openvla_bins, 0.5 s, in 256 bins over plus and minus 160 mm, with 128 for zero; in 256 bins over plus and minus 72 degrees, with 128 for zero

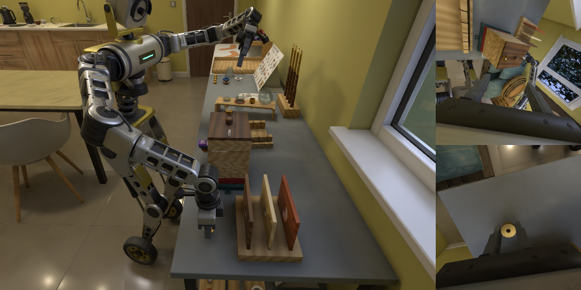R -29 262 740, 0 83 55, 3 -55 83, 28. L 100 -357 991, -25 95 -21, 13 -18 -97, 75. Base. Camera 653, 0 -84 -55

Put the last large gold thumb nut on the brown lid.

128 113 118 128 128 128 0 128 128 128 128 128 128 175 128 128 128
